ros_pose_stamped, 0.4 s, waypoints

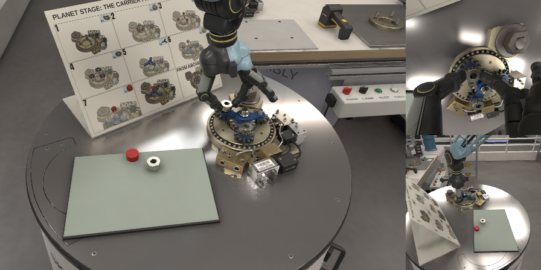R 659 580 72, 17 4 -99, 97 20 17, 23, tips 0 -25 175, 30 113 166, 0 22 177, -30 112 167. Base. Camera 508 -99 584, 10 73 -67, 99 -8 7
pose: {position: {x: 0.6587, y: 0.5796, z: 0.0724}, orientation: {x: 0.630, y: 0.772, z: 0.069, w: 0.052}}
gripper: {position: 0.0232}
thumb: {thumb_x: 0.0000, thumb_y: -0.0248, thumb_z: 0.1750}
index: {index_x: 0.0303, index_y: 0.1126, index_z: 0.1664}
middle: {middle_x: 0.0000, middle_y: 0.0216, middle_z: 0.1772}
ring: {ring_x: -0.0303, ring_y: 0.1115, ring_z: 0.1670}
base: {forward: 0.0000, left: 0.0000, turn_left: 0.000}

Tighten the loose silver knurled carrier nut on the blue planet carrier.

pose: {position: {x: 0.6585, y: 0.5803, z: 0.0733}, orientation: {x: 0.866, y: 0.492, z: 0.046, w: 0.076}}
gripper: {position: 0.0084}
thumb: {thumb_x: 0.0000, thumb_y: -0.0089, thumb_z: 0.1692}
index: {index_x: 0.0303, index_y: 0.0996, index_z: 0.1745}
middle: {middle_x: 0.0000, middle_y: -0.0022, middle_z: 0.1683}
ring: {ring_x: -0.0303, ring_y: 0.0987, ring_z: 0.1748}
base: {forward: 0.0000, left: 0.0001, turn_left: 0.000}
